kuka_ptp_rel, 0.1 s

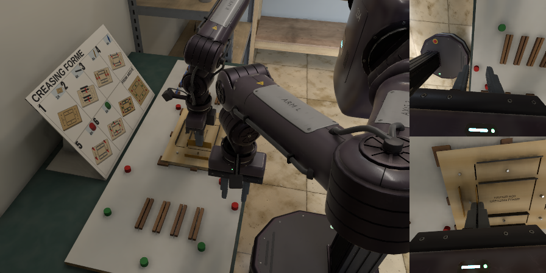R joints 97 -3 -117 78 -65 12 -8, 467 57 69, 0 0 -100, 0 -100 0, 1. L joints 118 72 -125 134 -78 0 59, 334 278 137, 0 0 -100, 100 0 0, 32. Torso joints 781. Base. Camera 295 738 733, 16 -72 -68, -98 -22 0

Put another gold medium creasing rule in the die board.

R: PTP_REL {A1 -0.19, A2 -0.19, A3 -0.09, A4 -0.22, A5 0.10, A6 -0.08, A7 0.01}
R: GRIP(0.0)
